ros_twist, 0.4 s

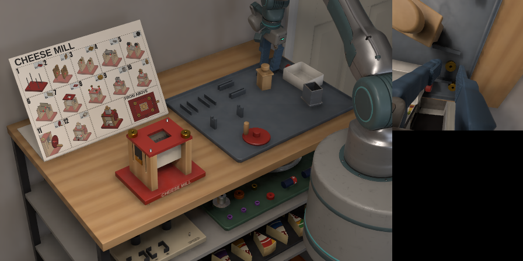R 709 -211 42, 9 0 -100, 100 3 9, 34. Base. Camera -759 1073 1165, 67 -46 -59, -56 -83 1

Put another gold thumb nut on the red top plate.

twist: {linear: {x: -0.003, y: 0.001, z: -0.023}, angular: {x: 0.00, y: 0.00, z: 0.00}}
gripper: {position: 0.034}
cmd_vel: {linear: {x: 0.000, y: 0.000}, angular: {z: 0.000}}
